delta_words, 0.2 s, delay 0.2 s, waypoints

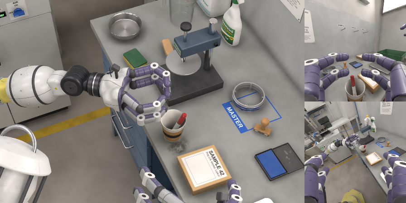R 86 1099 558, -18 48 86, 95 32 2, 202, tips 29 -117 235, 29 116 235, -29 116 235, -29 -116 235. L 58 1288 995, 96 -5 -26, -26 0 -97, 40, tips 29 33 211, 29 -33 211, -29 -33 210, -29 33 210. Camera 1519, 0 80 60, 100 0 0

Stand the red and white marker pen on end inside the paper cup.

R right 0 tipaway 0 L left 36 up 23 away 9 tipaway 0t500500500i500500500m500499500r500501500
